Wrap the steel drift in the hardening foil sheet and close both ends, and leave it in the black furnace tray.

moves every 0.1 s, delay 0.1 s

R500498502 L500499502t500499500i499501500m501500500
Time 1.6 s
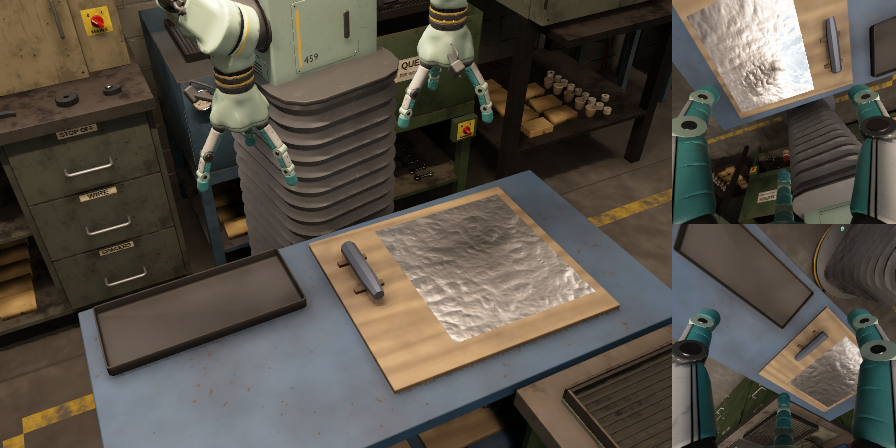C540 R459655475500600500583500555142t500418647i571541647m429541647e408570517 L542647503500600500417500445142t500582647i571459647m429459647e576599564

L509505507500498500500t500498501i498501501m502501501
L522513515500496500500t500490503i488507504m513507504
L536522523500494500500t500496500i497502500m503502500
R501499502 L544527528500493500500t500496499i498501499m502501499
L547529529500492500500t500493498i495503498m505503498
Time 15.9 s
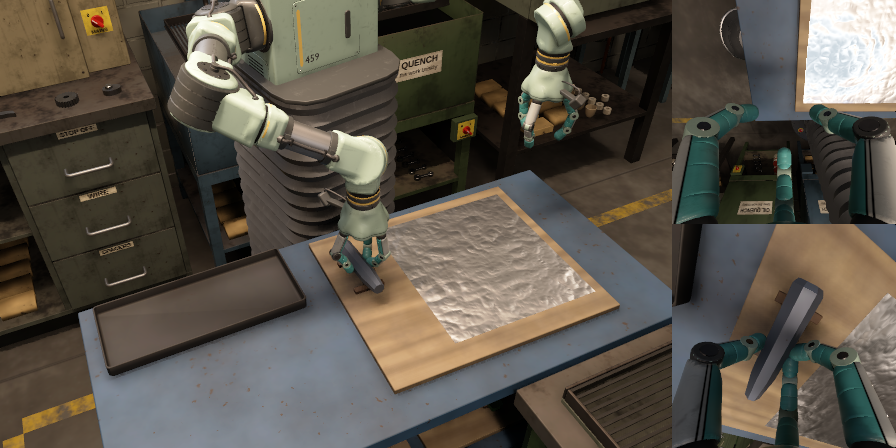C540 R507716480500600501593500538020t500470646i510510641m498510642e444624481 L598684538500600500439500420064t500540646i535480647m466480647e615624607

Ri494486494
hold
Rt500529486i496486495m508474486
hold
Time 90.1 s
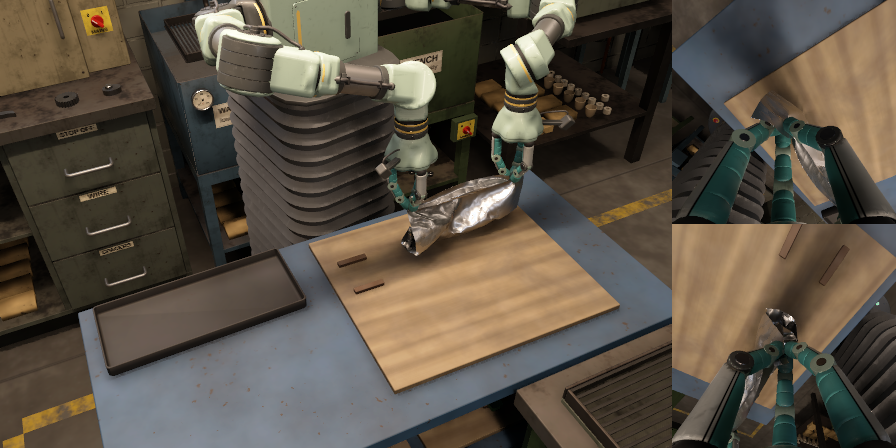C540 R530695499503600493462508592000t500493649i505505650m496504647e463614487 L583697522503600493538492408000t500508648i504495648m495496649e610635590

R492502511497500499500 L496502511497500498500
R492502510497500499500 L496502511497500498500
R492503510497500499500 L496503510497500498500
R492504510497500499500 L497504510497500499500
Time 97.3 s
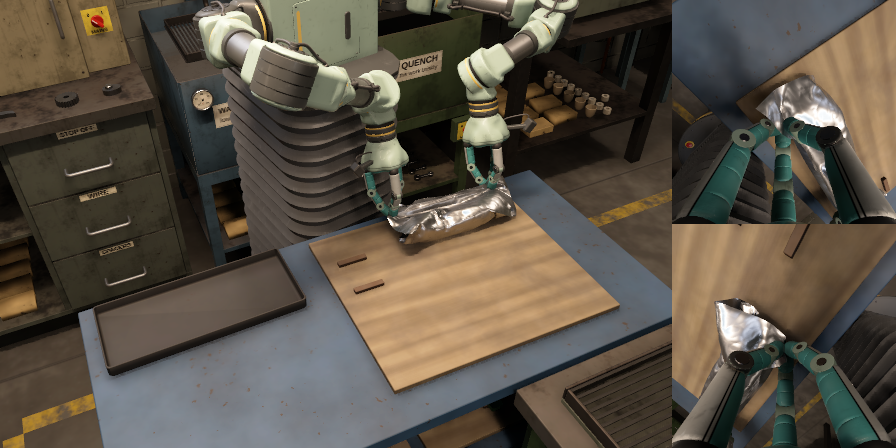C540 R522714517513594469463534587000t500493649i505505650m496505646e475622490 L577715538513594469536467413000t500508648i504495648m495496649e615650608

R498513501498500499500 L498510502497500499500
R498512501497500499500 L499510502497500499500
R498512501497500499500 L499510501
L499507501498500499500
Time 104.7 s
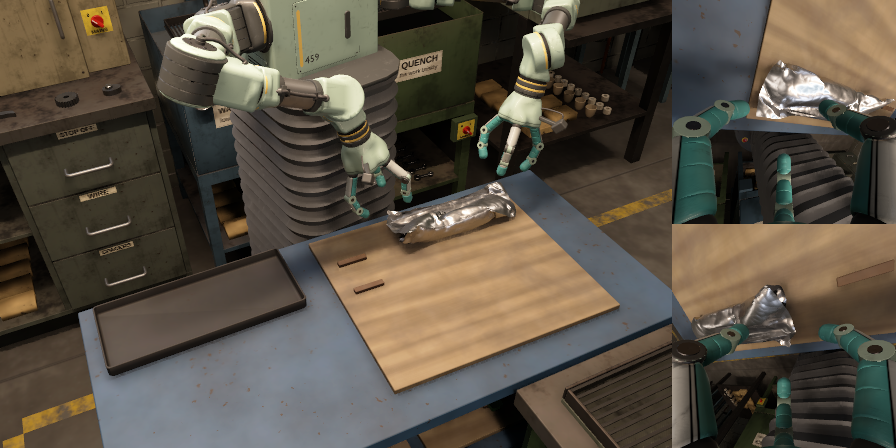C540 R518702511535594502415531542086t500449646i544525646m456525647e440616482 L583702538474593476470469410085t500551647i544475646m456475647e618643619

R498500492496481487500t500497500i503502500m497502500 L504500495488519506500t500503500i503498500m496498500
R498501491495481487500e475510499 L504501495487519506500
R499501491495481487500t500497500i503502500m497502500 L505501495487519506500t500504500i503498500m497498500
R499502491495480487500 L505501494487519505500m498499500
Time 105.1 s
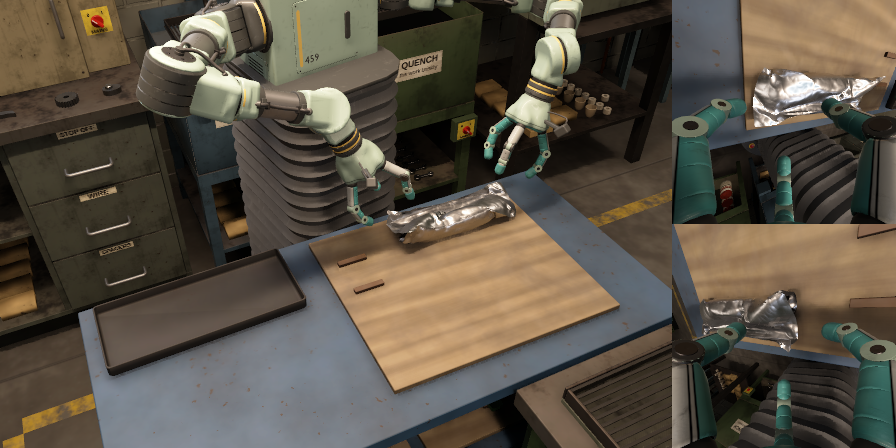C540 R518702509546589507413543523092t500446646i547527646m453527647e432619482 L584702536463589473454457422093t500554647i547473646m453473647e618645621

R499502491495480487500t500497500i503501500m497502500e478515500 L505501494487519505500t500503500i503498500m497498500
R499503491496480487500t500497500e477520499 L505503494488520505500t500502500m498499500e498508494
R499504492496481487500t500497500i503501500m497501500e478524499 L504503493488520506500t500503500i503499500m497498500
R499504491496481487500t500497500i503502500m497501500 L504504493488520506500
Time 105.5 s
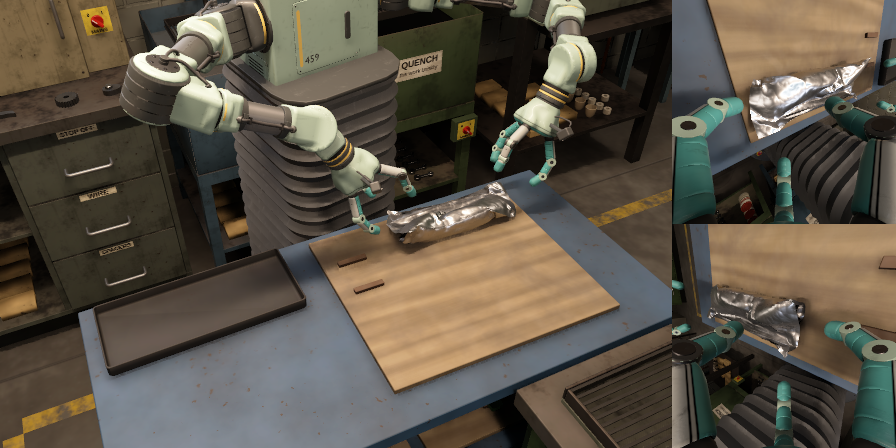C540 R518703506555582513417555502099t500442646i550529646m450529647e425623482 L586702534452583470443445439099t500558647i550471647m450471647e618649622

R499505492495481487500t500497500m497501500 L504505493487519506500t500503500i503499500m497499500
R500506492495480487500t500497500i502502500m497502500 L504506493487519506500m498499500
R500506492495481487500m498501500 L504506494488518506500t500502500i502499500
R500504494496486490500 L503504495491514504500
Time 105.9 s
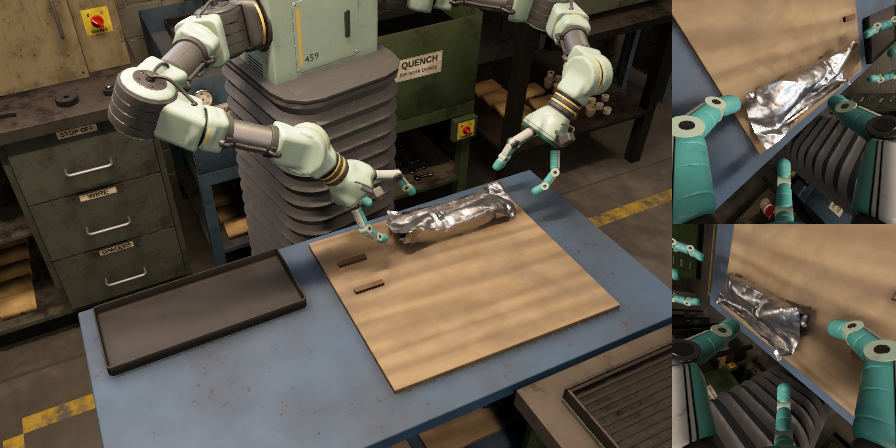C540 R518704503562575522426565484106t500439646i552530646m447530647e419628482 L587704531441575471436434459106t500561647i553470647m447470647e617652619

Ri501500500
hold
hold
hold
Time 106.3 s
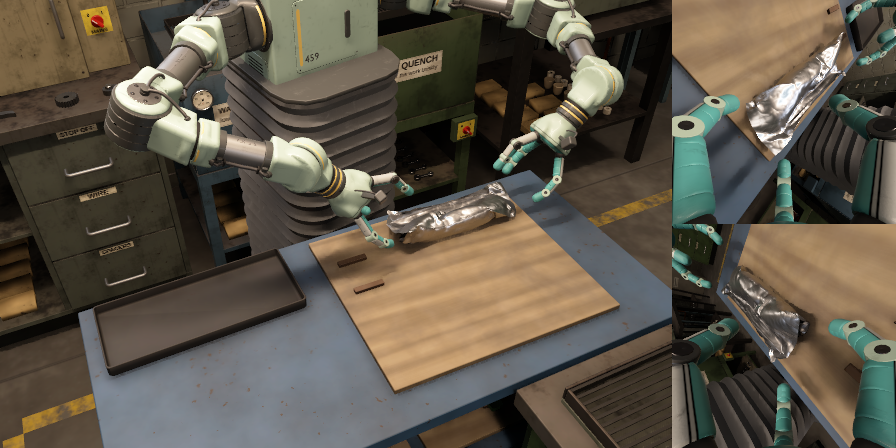C540 R519705502565571527434571473108t500438646i553531646m446531647e416633482 L588705530435571473435430472107t500562647i553469647m447469647e616654616

R500499502
L499499501
hold
L499499501
L499500501
hold
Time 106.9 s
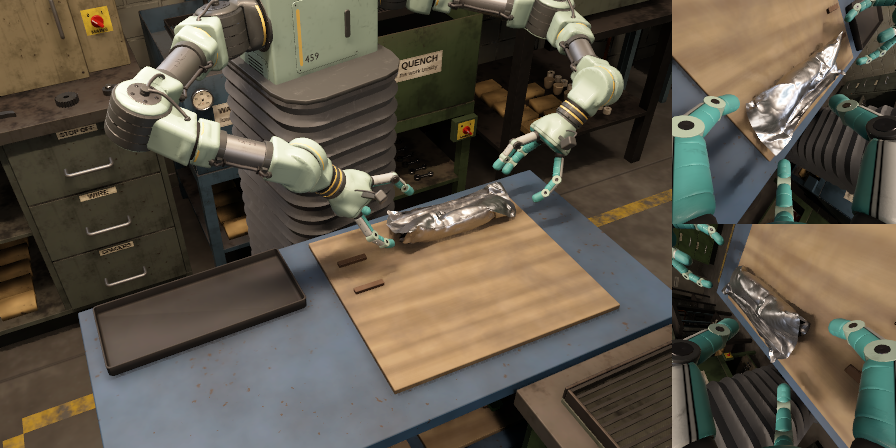C540 R519705502565571527435571473108t500438646i553531646m446531647e416633482 L588705530435571473435430472107t500562647i553469647m447469647e616654616

hold
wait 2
R506499504501500499500 L492499499499500501500m499499500
R513499506501500498500 L484499497499500502500t500501500i501499500
R519500509501500496500 L479499495498500503500m499499500
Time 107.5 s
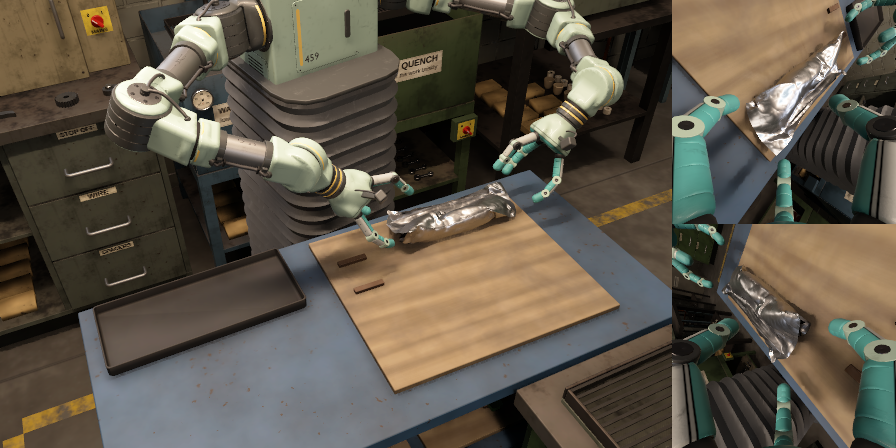C540 R519705502565571527435571473108t500438646i553531646m446531647e417633482 L587706530435571473435429472107t500562647i553469647m447469647e616654616

R521501510501500496500 L478500494498500504500t500501500i501499500m499499500
R519502510501500496500 L479501495498500504500
R517502509502500496500 L481502495498500504500t500501500i501499500m499500500
R514503508502500496500 L484503497499500504500m499500500
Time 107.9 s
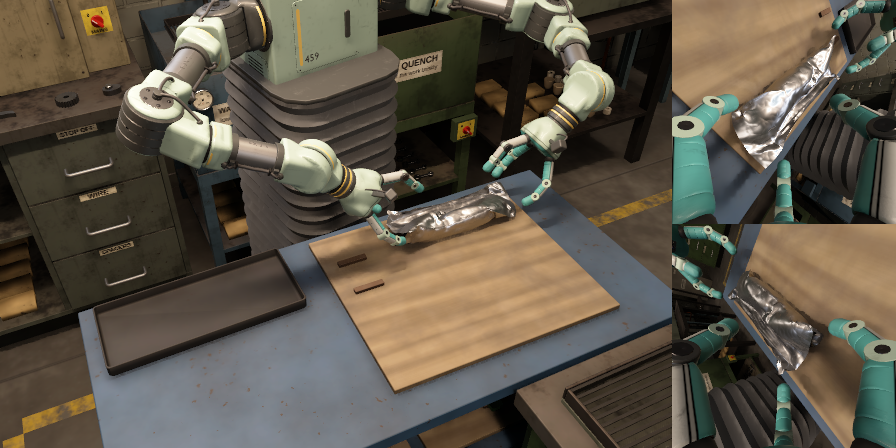C540 R526706505568568528438574474108t500438646i553531646m446531647e423635481 L580706528432568471438426474110t500563647i554469647m446468647e616657615

R511504507502500496500t500501500 L487503498499500504500i501500500
R508505505 L490505498499500503500
R505507504501500497500i499499500m501500500 L493508499499500502500t500499500i500501500
R503510504i499500500 L495512499499500502500
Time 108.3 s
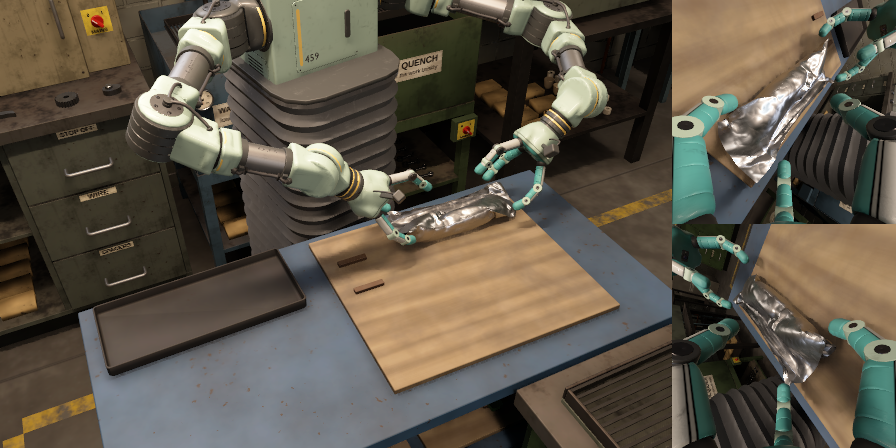C540 R529707506570565530440576475107t500438646i553531646m446531647e425638480 L577707527430565471440424475111t500564647i555468647m445468647e615659614

R502514504500500498500i499499500 L496515500i499500500
R502516503500500498500t500501500i499500500 L497517500499500502500t500496500i494503500m505503500
R502517503i499499500 L497517500t500499500i499500500m501501500
R502515503501500498500t500504500i494497500m506497500 L498516500499500501500t500497500i496502500m504502500
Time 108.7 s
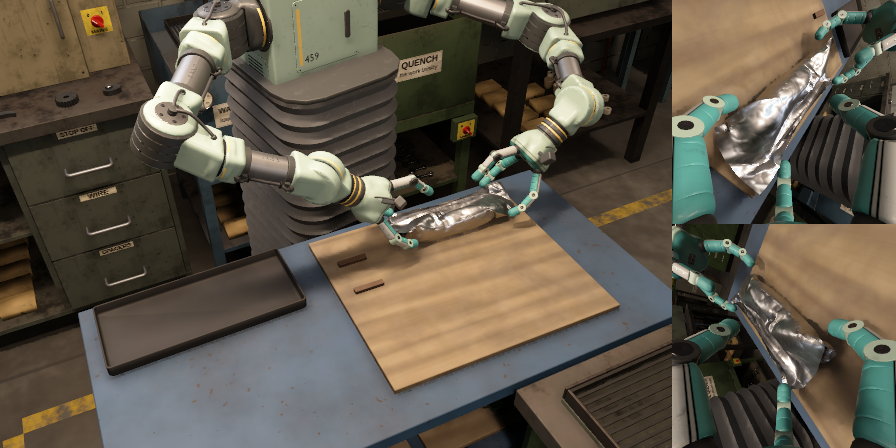C540 R530711507571563530442578476106t500439646i553530646m447531647e426641480 L576711527428563470442423475108t500562647i553469647m446469647e614662614

R501512502t500503500i497498500m503498500 L498513500499500501500i498501500
R500509502i499499500m500499500 L499510501t500497500
R499506500t500507500i490494500m509494500 L499507501t500496500i493504500m507504500
R499504500t500501500i497498500m503498500 L500504500t500499500i497502500m502501500
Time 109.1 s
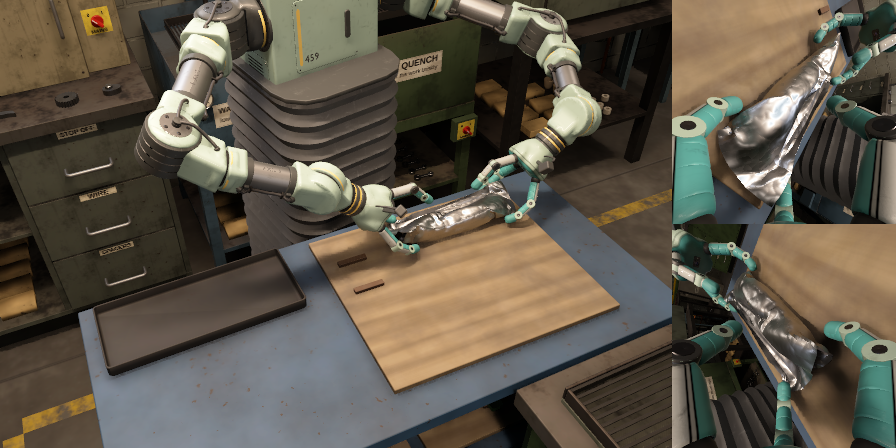C540 R531715507572562531443579476099t500442646i549528646m450529647e426646481 L575716526428562470443422476101t500559647i550471647m449471647e613665613

R499503499t500506500i495498500m504498500 L500503500t500493500i496502500m504502500
R498503499t500503500m501500500 L501502499t500492500i496502500m504502500
R498503498t500505500i489494499m510494499 L502502499t500490500m507504500
R498502498i497498500m503499500 L503502499t500493500i496503500m504503500
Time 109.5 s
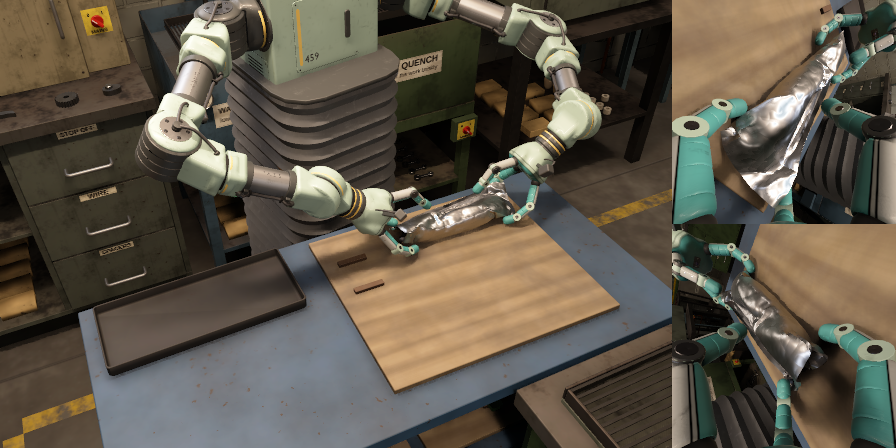C540 R531717506572562531443579476087t500448646i543525646m455526647e426648481 L576718526427562470443421476089t500552647i545474647m454473647e613666613

R498501498t500508500i496497500m506497500 L503501499t500493500i493504500m506504500
R498500498t500511500i496497500m504498500 L503501499i491505500
R498501498t500512500i496498500m508496500 L503501500t500495500m507504500
R498501498t500505500i496498500m504498500 L503501500t500495500
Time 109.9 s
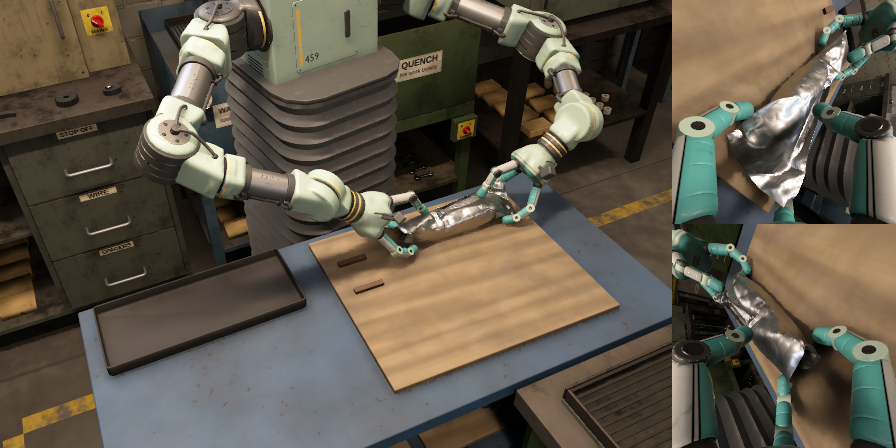C540 R530718505573562531443579476071t500456646i537521646m462522647e425649481 L577719526427562470443421476072t500543647i538478647m461478647e613666612

R498502499t500505500i496498500m507496500 L503501500t500495500i495503500m507504500
R498501499t500505500i496498500m504497500 L502501499t500494500
R498501499i493496500m507496500 L502501499t500494500i492504500m508504500
R498500498t500505500i496498500 L502501499t500494500i495503500m505503500
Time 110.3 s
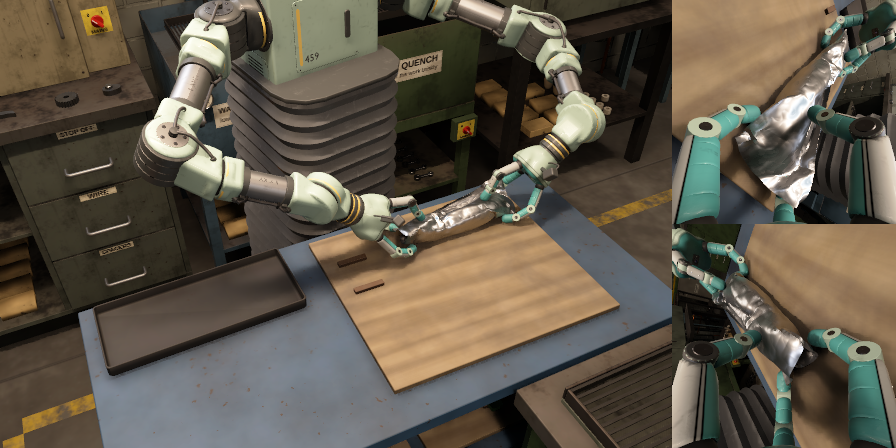C540 R530719505572562531443579476057t500465646i532519646m468518647e424651481 L578719525428562470443421476058t500537647i532481647m468482647e613666612

R498501498t500505500i494496500m505498500 Lt500494500i493504500m505503500
Rt500505500i496498500m505498500 L502500500t500494500m505503500
R498501499t500505500i493496500m504498500 L502500499t500494500i495503500m505503500
R498501500t500505500i496498500m504498500 L502501499t500494500i495503500m505503500
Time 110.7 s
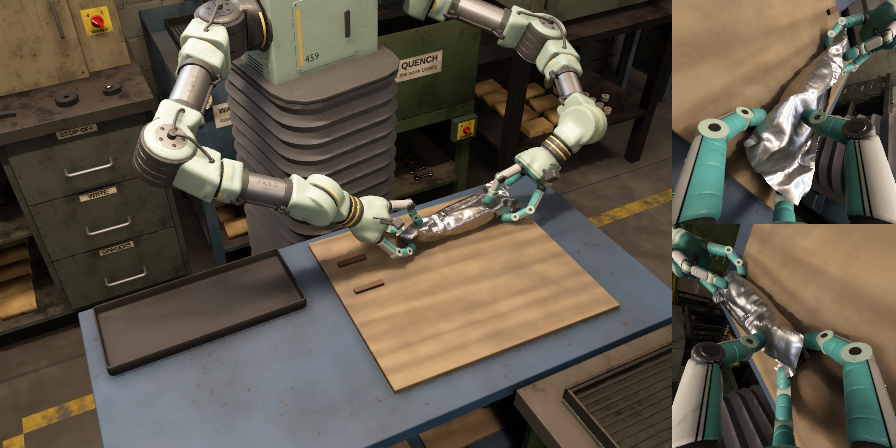C540 R530719503573562531443579476042t500471646i525515646m475514647e424652482 L579720525428562470443421476041t500528647i524486647m475486647e612666611

R498501500t500508500i493496500m508496500 Lt500494500i495503500m505503500
R499501500t500505500i496498500m504498500 L501501500t500494500i495503500m505503500
R499501499t500505500i496498500m505497500 Lt500494500i495503500m505503500
Rt500505500i496497500m504497500 L501500501t500493497i492505496m509505496
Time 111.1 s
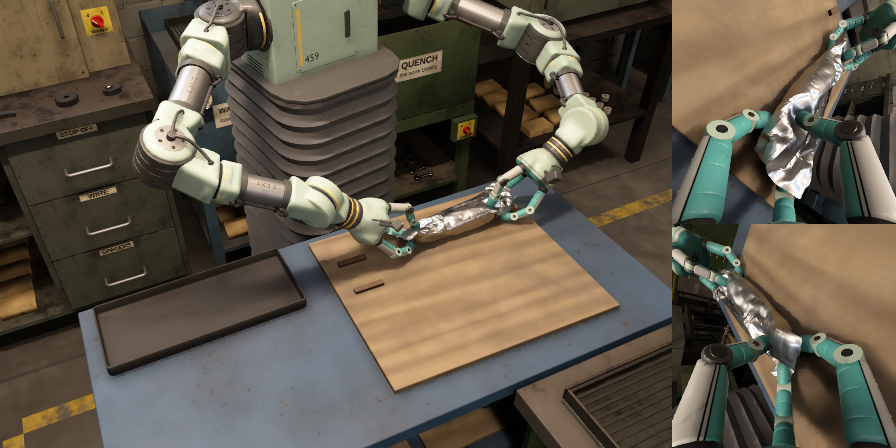C540 R529720503572562531443579476030t500477647i520512647m480512647e423652482 L579721524427562470443421476029t500522647i520489647m480489647e612667610

Rt500511495i487493494m513492493 Lt500483492i480512489m520512489
Rt500521489i476486485m525486484 Lt500480489i477513485m524513485
Rt500520490i477487485m523487485 Lt500486494i486508492m514508492
Rt500513494i487493492m513493493 Lt500494497i494502497m507502497
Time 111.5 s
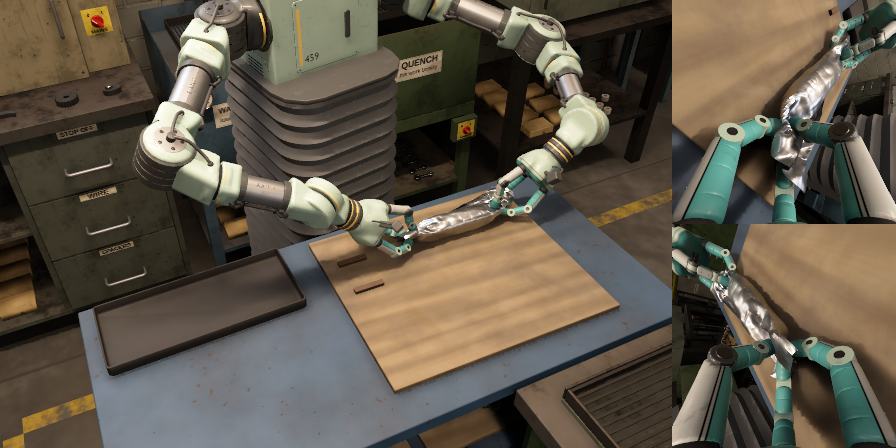C540 R529720503573562531443579476007t500486644i509505642m491505642e423653482 L580721524427562470443421476002t500511643i507498641m492497641e612667610

Rt500507497i491497496m508497497 Lt500497499i497500500m503500500
Rt500504499i495499499m504499499 Lt500499500i500498501m501499501
Rt500502499i498501500m502500500 L500499501t500501501i501498502m499498502
Rt500501500i499502501m500501501 Lt500501501i502498502m498498502
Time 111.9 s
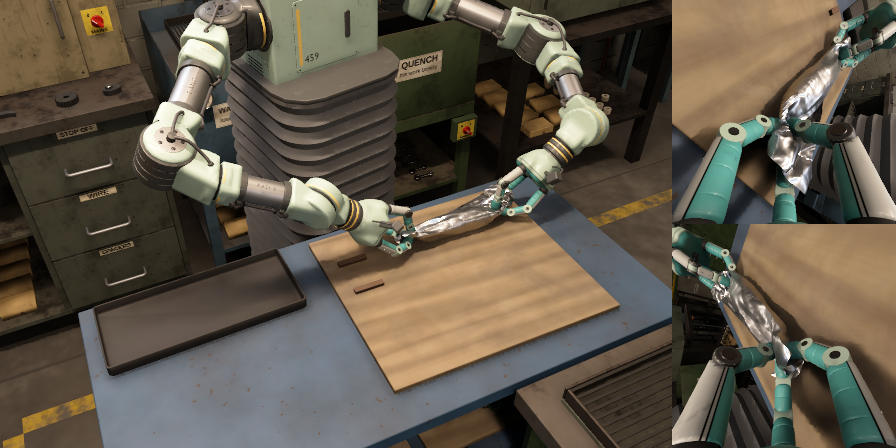C540 R529720503573562531443579476002t500489644i508503642m493503642e423653482 L580721524427562470443421476003t500511644i508497642m492497643e612667610

Rt500499501i501502502m499502502 Lt500501501i502498502m497498502
Rm498502502
Rt500499501i502502501 Lt500506502i506496502m494496502
Ri501501501
Ri502501501m498501501
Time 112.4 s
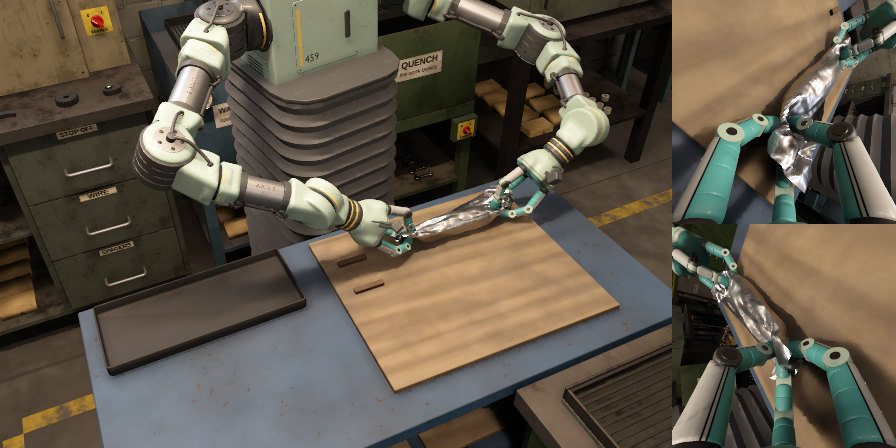C540 R529721503572562531443579476006t500488645i510506645m491505644e423653482 L580721524428562470443421476013t500515646i512493645m487493646e612667610

Lt500498500i500500501m501500501
R500498502t500507497i492495495m507496496 Lt500495500i497502500m504502500
Rt500515492i481489487m518490488 L498498501t500495500i496502500
R501498503499500502500t500522486i473485478m526485478 L497497500501500498500t500495500i496502500m505503500
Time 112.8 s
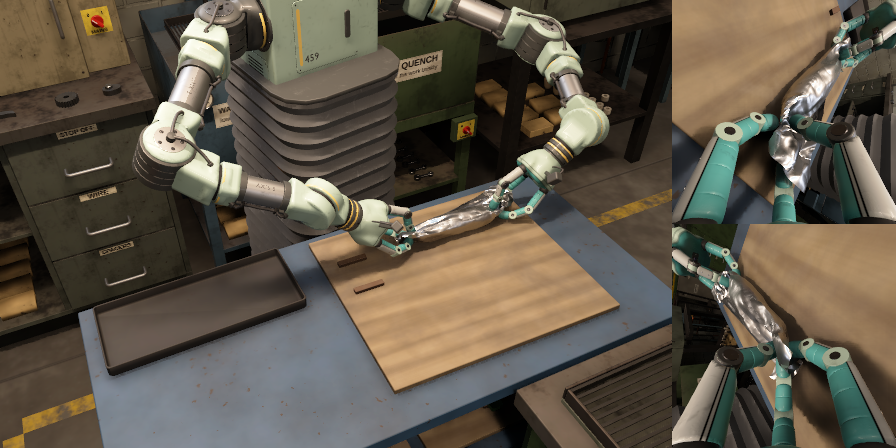C540 R529720503573562531443579476002t500490644i508504643m493504643e423653482 L580721524428562470443421476013t500514647i513493646m487492647e612667610

R501497503497500506500i475486480m525486480 L497496500503500494500t500495500i496502500m504503500
R502496503496500509500 L497495500504500491500t500495500i496502500m504503500
R502496503495500511500e531462493 L497495500505500489500t500494500i496503500m505503500
R502496503495500512500 L497495499505500488500t500494500i496503500m505503500e503483491
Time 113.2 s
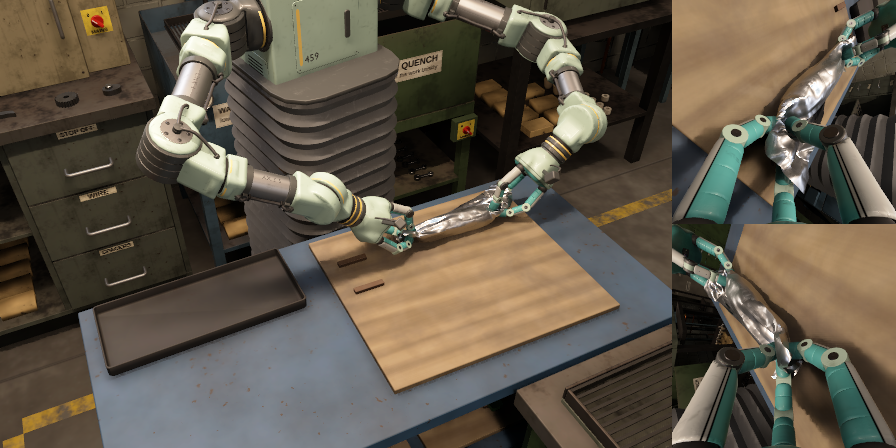C540 R530720503569566529439575474001t500491644i507504643m493503643e426649481 L579720524431567471439425474004t500509647i509495647m491495647e612665610

R502496502495500513500e530468497 L497495499505500487500t500493499i495503500m506504499
R502494501495500513500 L496494499505500487500t500497498i494504499m507505498
R501494501494500513500e523481500 L496494499505500487500i493505499m504503498
R502495502494500512500 L495495499505500488500t500488494i488507493m513508492
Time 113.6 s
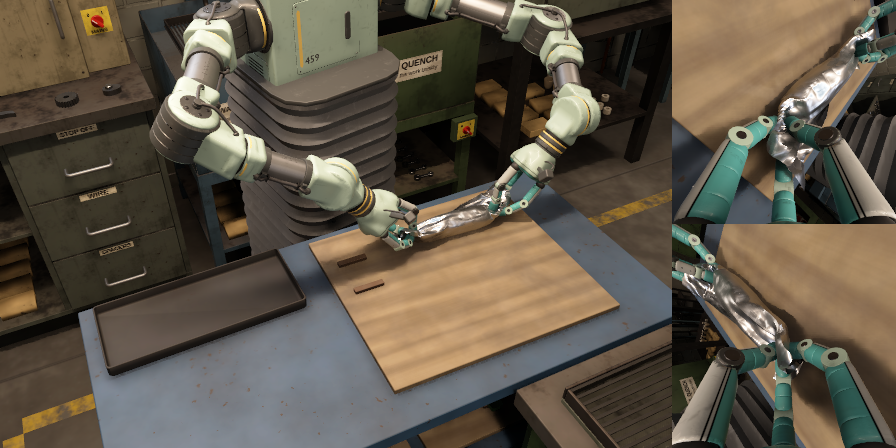C540 R530720503560576526430565471001t500491644i507504643m493503643e435638480 L579720524440576475430435470002t500509649i508495649m492495649e614660608

R502495502494500512500 L495495499505500488500t500477488i477513482m525514481
R502495502495500512500 L495495499505500488500t500469480i467519469m535520469
R503495502495500512500 L495495499505500487500t500469479i466520468m535521467
R502495502494500513500 L496496499505500487500
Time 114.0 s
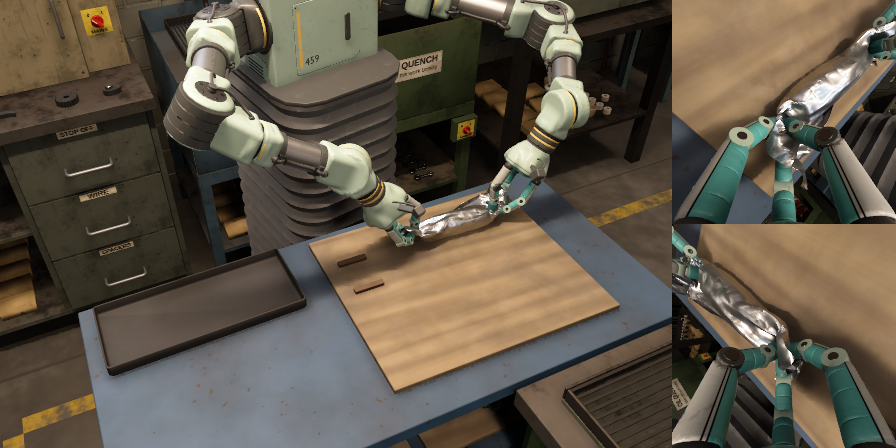C540 R531719503550584521422554468001t500491644i507504643m493503643e442632480 L578719523450584480422446467000t500507648i507495648m493495649e614656605

R502495503494500513500 L495495498505500487500
R502495503494500513500 L495495498505500487500
R502496503494500513500 L495495499505500487500
R503496503494501513500 L495496499505500487500
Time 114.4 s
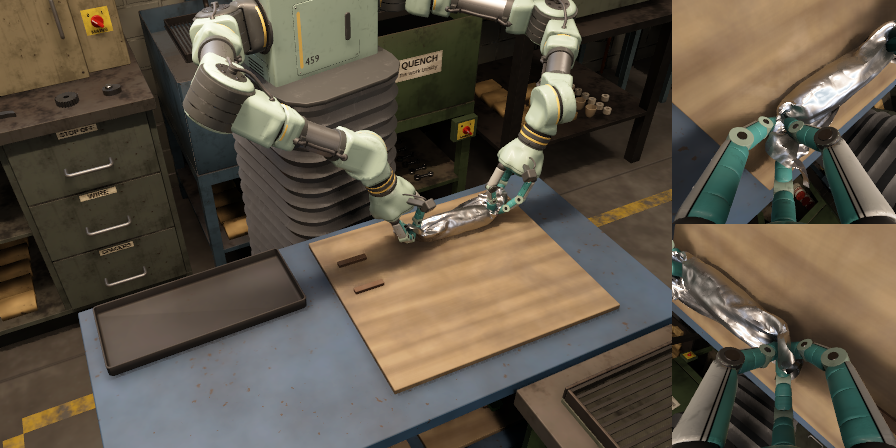C540 R531718504538591516416541465001t500491644i507504643m493503643e450626481 L577718523462591484416459465000t500507648i507495648m493495649e613651601

R503496502494501513500 L495496499505500487500
R503496502495500513500 L494496499506500487500
R503496503495500513500 L494496499506500487500
R503496503495500512500 L493496499506500487500
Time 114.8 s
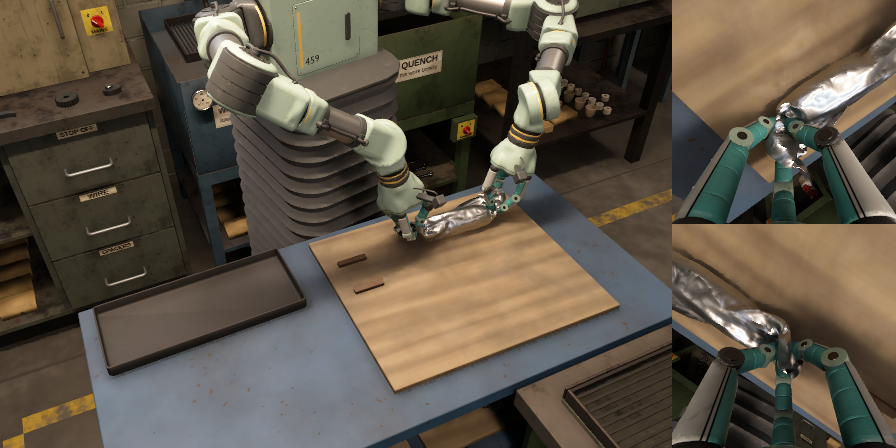C540 R532717504525596511411527463001t500491644i507504643m493503643e460621484 L576717522475596489411473463000t500507648i507495648m493495649e612646596

R503497503494500512500 L494496499505500487500
R503497503494500512500 L493496499505500487500
R503497503494500513500 L493496499505500487500
R502497502496500510500 L494497499504500490500
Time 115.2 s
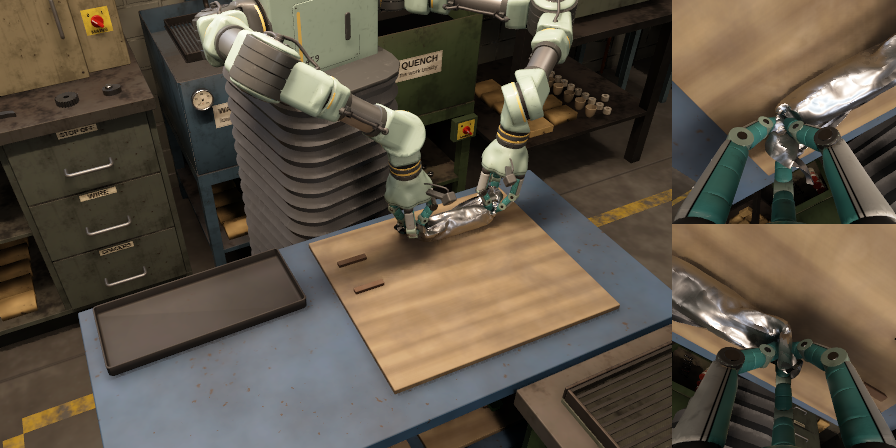C540 R533717504513599505409514462001t500491644i507504643m493503643e469617488 L575717522488599495409487462000t500507648i507495648m493495649e609642589

L496498499503500493500
R499498501499500503500
hold
hold
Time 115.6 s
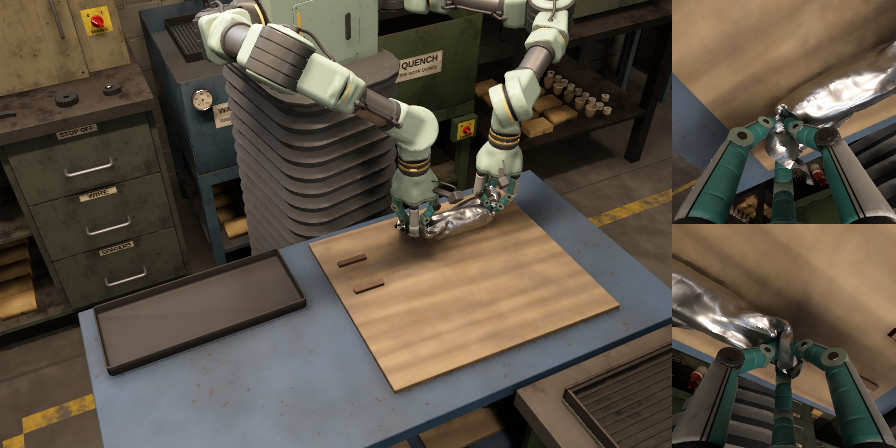C540 R533716504505600502408506462001t500491644i507504643m493503643e475615491 L575716522495600498408495461000t500506648i507495648m493495649e607639585

hold
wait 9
R499499500501500497500t500518489i477488483m522488483 L499499501498500503500t500473481i469519472m532520471
R499498500502500494500t500508495i489494493m511495493 L499498501497500506500t500483489i480513484m521513484
R498498500504500491500t500494501i504503502m495504502 L500498501496500509500t500504497i501501496m500501496
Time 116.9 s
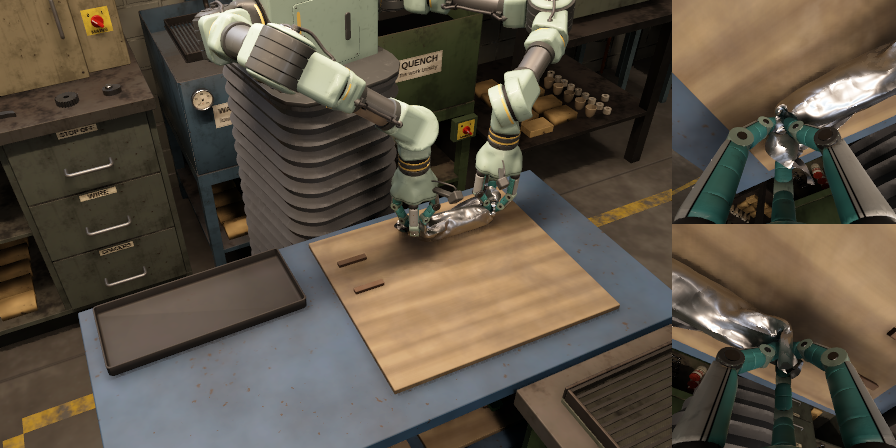C540 R533716504506600503408506462001t500491644i507504643m493503643e474615490 L575716522494600497408494461000t500507648i507495648m493495649e607640585

R497498500504500489500t500491502i508506503m491506503 L500497501496500511500t500502499i500501498m500501498
R496497500505500487500t500481503i518511504m482512504 L501496501495500513500t500510500i508496499m492497499
R495497500506500484500t500491502i509505502m492505502 L502496502493500515500t500507500i506497500m494497499
R495496499507500483500t500486501i510506501m490506501 L503495502492500517500t500515500i511494500m489494500
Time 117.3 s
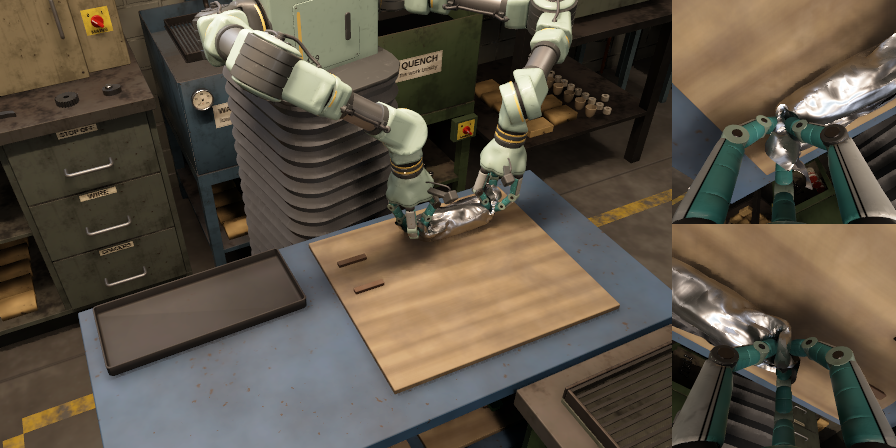C540 R533716504515599506409516462020t500481646i515509646m484509646e468617488 L574716522485599494409484462005t500510646i509495646m491495647e609642589

R495496499508500482500t500492500i503502500m497502500 L504496503492500518500t500508500i503498500m496498500
R495496500507500483500t500488500i509506500m490506500 L504495502493500517500t500512500i508495500m492495500
R494497500507500485500t500497500i504502500m496502500 L504496503494500515500t500507500i505497500m495497500
R494496500506500486500t500493500i509505500m491505500 L504496503495500513500t500510500i511494500m489493500
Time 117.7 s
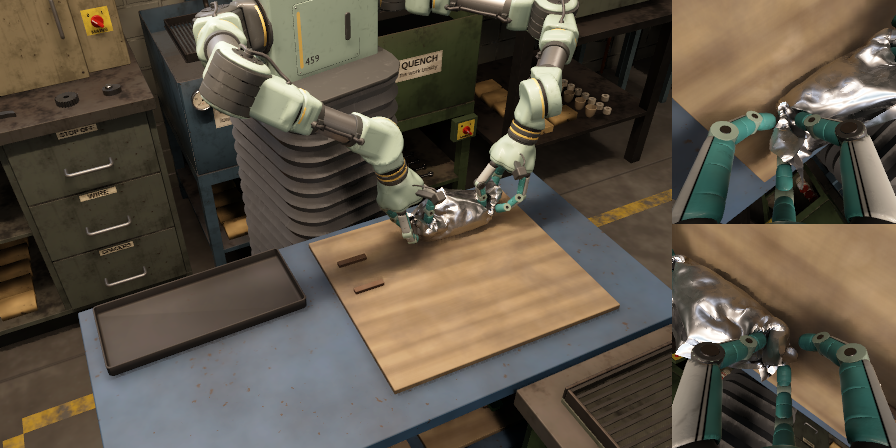C540 R533715504532594513414535464043t500468647i525514647m475514647e455622483 L575715522468594486414465464027t500524646i517490646m482490646e612647597

R494496499505500487500t500498500i504502500m496502500 L504496504495500512500t500503501i505497501m495497501
R493496499505500487500t500490500i510506500m490506500 L505496504495500512500t500509500i510494500m490494500
R492495499505500488500t500497500i503502500m497502500 L505495505495500512500t500503500i505497500m495497500
R490491498t500491500i509505500m491505500 L507491505496500509500t500511500i511494500m489494500
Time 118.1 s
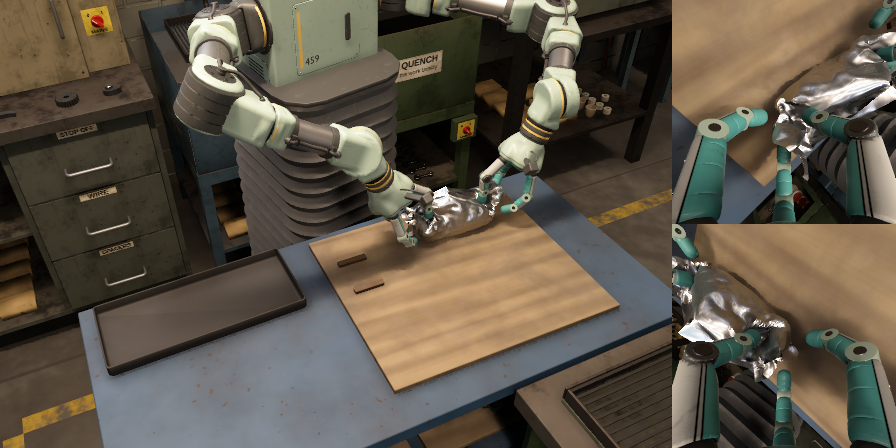C540 R531714504545587519419549466060t500461647i532519647m467519647e445627481 L576714523455588482419452466047t500532647i527485647m473484647e614651602

R489486498502500495500t500497500i503502500m497502500 L509486505t500503500i504498500m496498500
R487481497t500490500i510505500m490505500 L510481506t500510500i509495500m491495500
R486478496t500497500i503502500m497502500 L512478507t500503500i503498500m497498500
R485478495t500490500i509505500m491505500 L512479508t500511500i510494500m490494500
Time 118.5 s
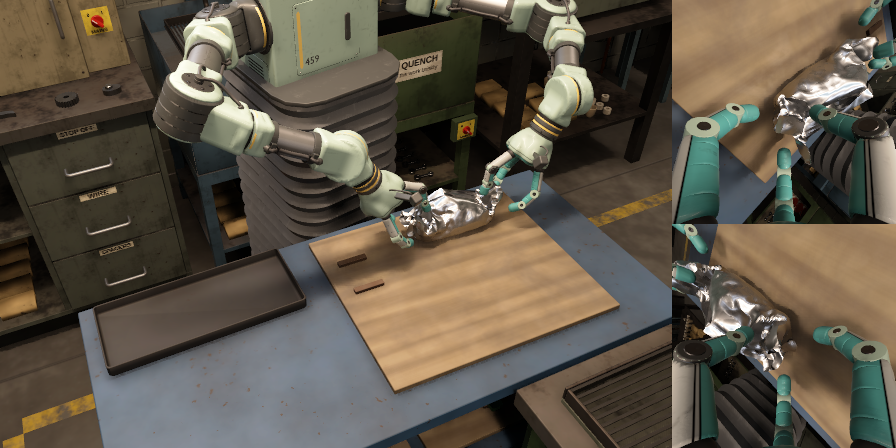C540 R528710503552583521423556468080t500451647i541524647m458524647e435628480 L579710524449583479423444468069t500543647i537479647m463479647e615651607

R486481496t500501500i500500499m500500499 L512481507t500503500i504498500m497498500
R487487496500500501500t500502500m501499500 L511487507500500499500t500503500i503498500m497498500
R488492497499500502500i497498500m503498500 L510492505501500498500t500495500i496502500m504502500
R489496497499500503500t500509500i491495500m509495500 L509497505501500497500t500495500
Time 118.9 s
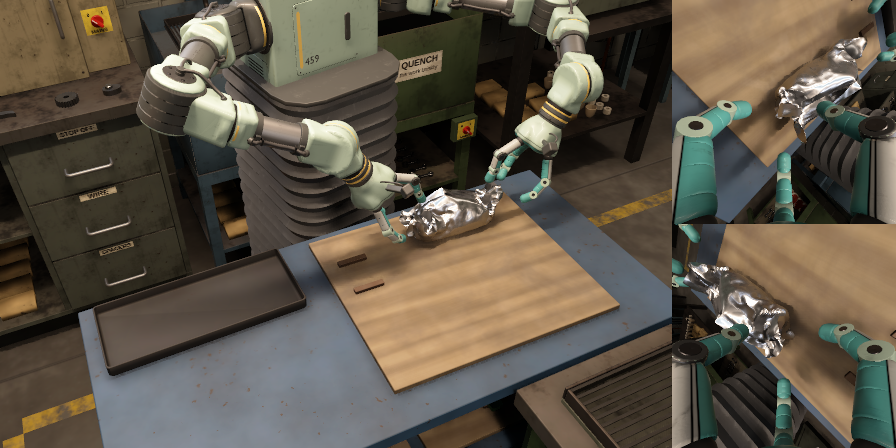C540 R525705501552583521424556468084t500450647i543525646m456525646e431626481 L583705526449583479423444468080t500548647i542476647m458476647e616649609

R490499497498500504500t500504500i495497500m505497500 L508499504502500496500t500492500i493504500m507504500
R491501497498500504500t500513498i483491497m516491497 L508501505502500496500t500488500i490506500m510506500
R491502498498500504500t500506500i496498500m505498500 L507501504502500496500t500488500i489506500m510506500
R492504499499500504500t500512500i491495501m509495501 L506503504501500496500t500488500i489506500m511506500
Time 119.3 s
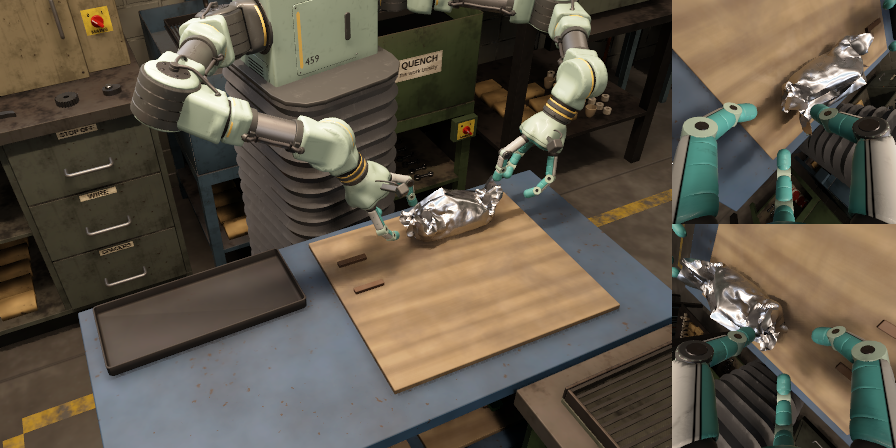C540 R522705500549585520422553467065t500458647i535520646m465520646e430624481 L586705527452585480421447467063t500539647i535480647m465480647e616647609

R493506499499500504500t500511500i492495501m508495501 L505504504501500496500t500488500i489506500m511506500
R494508499499500504500t500512500i490494500m510494500 L505507503501500496500t500488500i489506500m511506500
R494509499498500503500t500512500i489494500m511494500 L504508503501500496500t500488500i489507500m511507500
Rt500512500i490494500m511494500 L503507502t500489500i489507500m511507500
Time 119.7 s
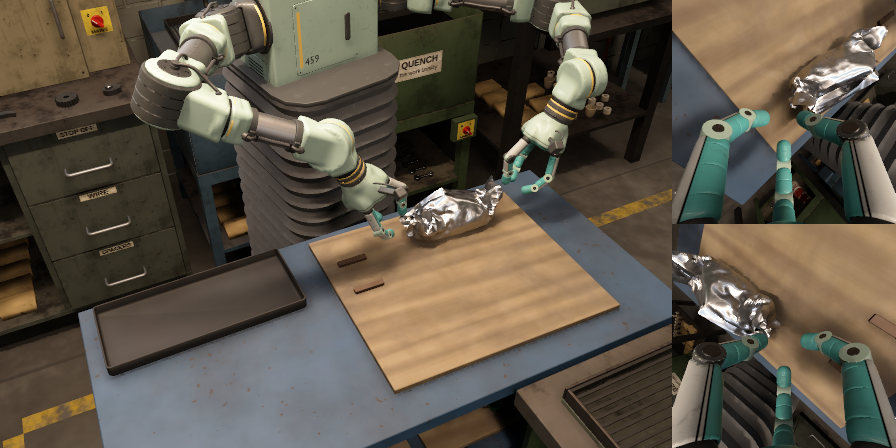C540 R520707499545587519420549467039t500473646i524514647m476514647e430623481 L588707528455587481419451467032t500523647i521487647m478487647e616647610

R497504500499500501500t500512500i490494500m511494500 Lt500493497i491505496m509505496
Rt500506497i492495496m509495496 Lt500497499i497502499m503502499
Rt500514493i482489489m518489489 Lt500494498i492505496m508505496
Rt500502500i498499499m503498499 Lt500487494i484509491m516509491
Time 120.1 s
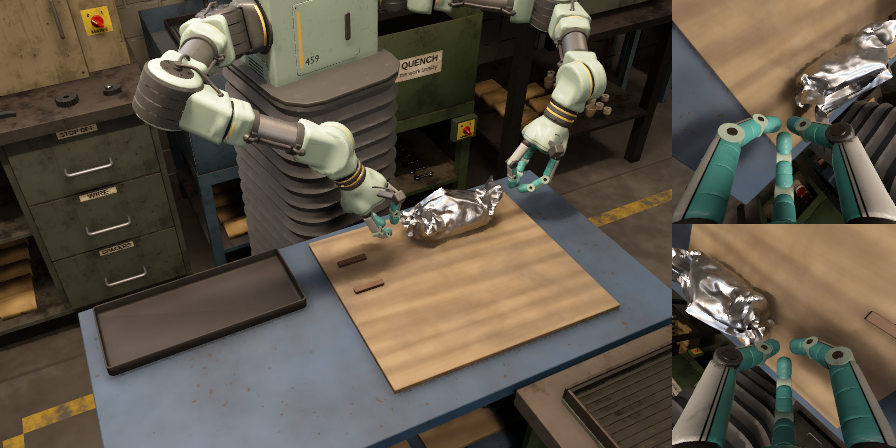C540 R519709499544588518419547466012t500487646i512507646m488507646e431624481 L589709528457588482418453466008t500512645i510494645m489494645e616647609

Rt500507498i492495496m509495496 Lt500501500i499500500m501500500
Rt500514492i482490488m518490487 Lt500495497i493504496m507504496
Rt500497502i503502503m496502503 Lt500504502i504497503m496497503
R500498502t500501500i498500500m503499499 Lt500498500i497501499m503501499
Rt500496502i504503503m495503503 Lt500493497i491505495m509505495
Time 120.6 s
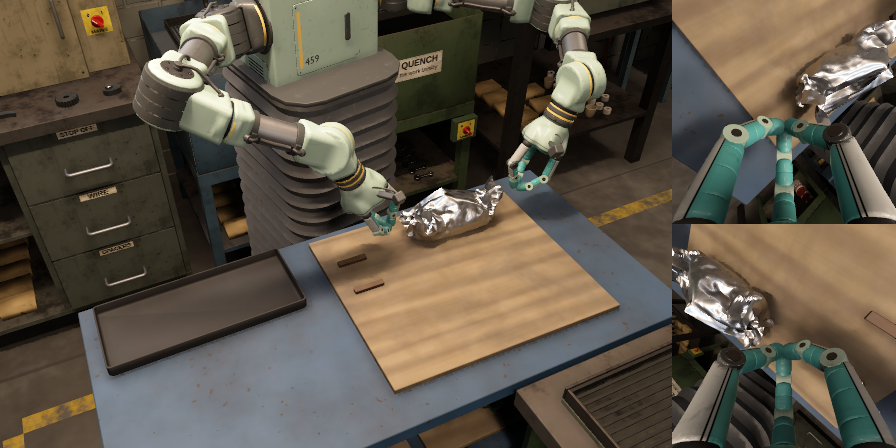C540 R519709499544588518419547466000t500492644i506503643m494503643e431624481 L589709528457588482418453466000t500509644i507496644m493496644e616647609

Lt500502502i503498502m497498502
Ri503502502 Lt500504502
Rt500499501
hold
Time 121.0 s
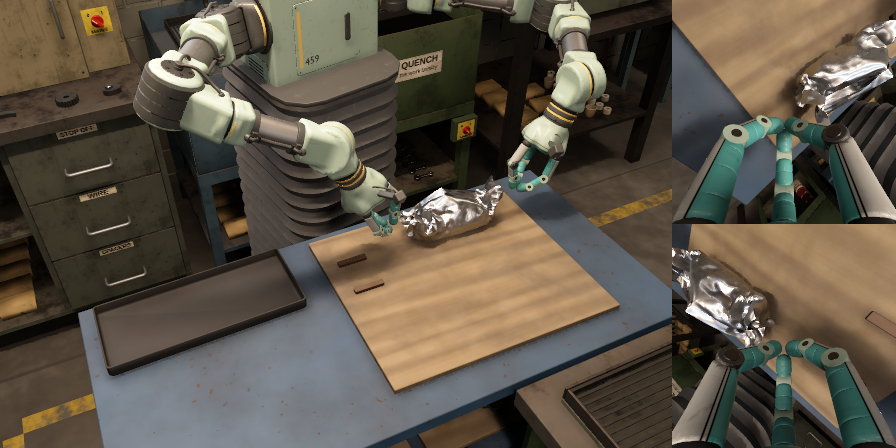C540 R519709499544588518419547466007t500488646i510505646m490506646e431624481 L589709528457588482418453466006t500511646i509495646m491495646e616647609

hold
R500506504 L497502502
R502513506t500501500 L496507503t500499499i499501499m501501499
R503518507t500504498i496498498m504498498 L494510504t500499500i499500500m501500500
R504519507t500501500i500501500m500501500 L493511504
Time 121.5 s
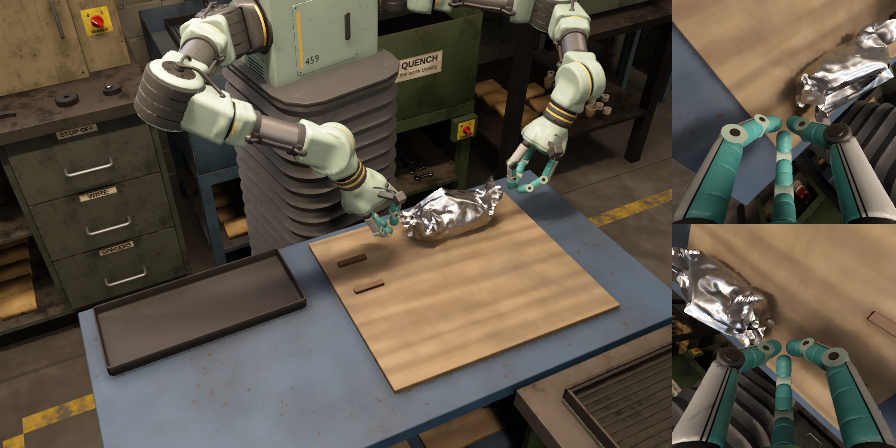C540 R519710499544588518419547466008t500488647i510506646m490506646e432624481 L588709528457588482418453466007t500512646i510494647m490494646e616647609

R505517507i500500501m500500501 L492510503
R506515507i502501501m498501501 L492508502i499501500m501501500
R506511507t500503498i497498498m503498498 L492505501i500501500
R507508507t500501500i499500500m501499500 L492503500
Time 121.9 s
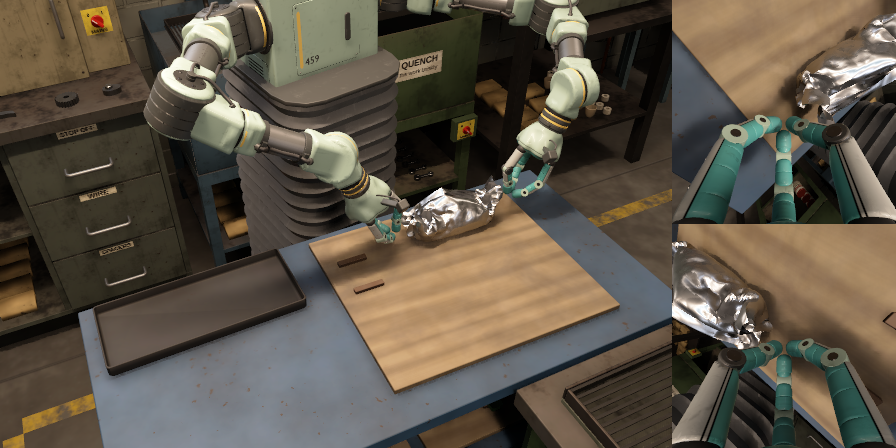C540 R521716501543588518419547466007t500489647i510506646m490506646e436629480 L586713529457588482418453466006t500511647i509494647m491494647e616650610

R507504507i500500501 L491501499
R508501506t500499501 L490500498
R509499506 L488498497
R510497506 L487497496
